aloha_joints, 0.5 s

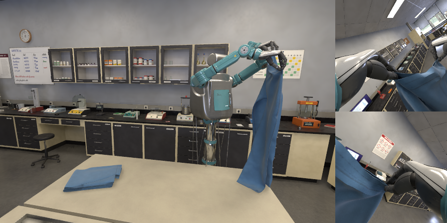R joints 93 35 -59 73 82 -50 11, 637 -143 874, 40 43 -81, 75 35 56, 0, tips 15 37 125, 21 49 125, 4 48 125. L joints 128 27 -79 103 58 -85 77, 481 58 994, 62 -12 -77, -78 -1 -62, 0, tips 16 -40 126, 23 -50 126, 6 -52 126. Torso joints 698. Base. Camera 1112 -1147 778, -85 49 -18, 49 87 1
[2.242, 0.472, -1.379, 1.792, 1.009, -1.488, 1.345, 0.00, 0.016, -0.040, 0.126, 0.023, -0.050, 0.126, 0.006, -0.052, 0.126, 1.623, 0.617, -1.033, 1.278, 1.426, -0.866, 0.198, 0.00, 0.015, 0.037, 0.125, 0.021, 0.049, 0.125, 0.004, 0.048, 0.125, 0.698, 0.000, 0.000, 0.000]

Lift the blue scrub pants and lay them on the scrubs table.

[2.258, 0.501, -1.372, 1.812, 1.025, -1.548, 1.365, 0.00, 0.019, -0.074, 0.110, 0.018, -0.030, 0.116, 0.005, -0.041, 0.120, 1.702, 0.508, -1.054, 1.177, 1.304, -0.818, 0.169, 0.00, 0.019, 0.069, 0.111, 0.019, 0.028, 0.116, 0.005, 0.039, 0.120, 0.698, 0.000, 0.000, 0.000]
